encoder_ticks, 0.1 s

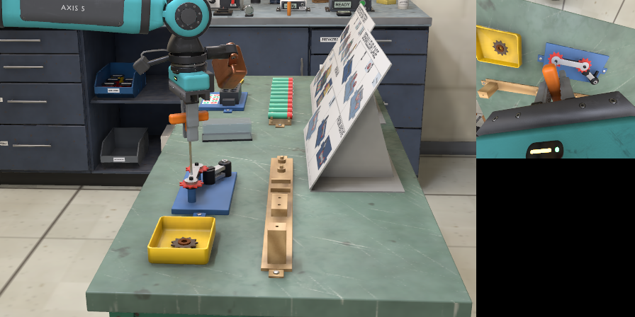R joints -13 -3 99 -1 84 -10, 609 128 151, 0 -1 -100, -40 91 -1, 16. Camera 786 -1182 556, -6 94 -33, 100 6 -1
1896,2009,3176,2041,3005,1930,16

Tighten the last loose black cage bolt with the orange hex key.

1898,2008,3177,2048,3004,1557,0
